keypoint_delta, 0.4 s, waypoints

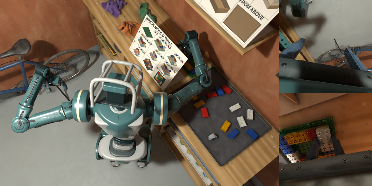R 316 1275 890, -2 100 -1, -53 0 85, 33. L -519 1202 596, 0 100 0, -100 0 4, 110. Base. Camera 1320, 0 91 42, 100 0 0

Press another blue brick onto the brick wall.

R500492500507500487493500509 L500500500 B500500500
